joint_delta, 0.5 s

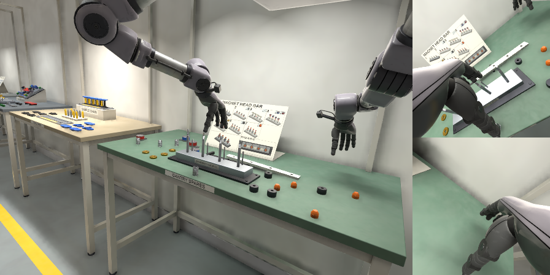R joints 32 -16 47 157 44 -164, 623 8 984, 0 0 -100, 100 0 0, 96, tips 15 -12 123, 26 105 124, 5 106 125, -16 106 122, -40 102 103. L joints -52 43 130 1 -40 43, 255 370 1066, 0 0 -100, -100 0 0, 96, tips 15 12 123, 26 -105 124, 5 -106 125, -16 -106 122, -40 -102 103. Torso joints 717. Base. Camera -481 -137 1235, 78 58 -23, 61 -79 5

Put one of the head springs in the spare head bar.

R498500502500500500500 L498502499499502502500 B482523472
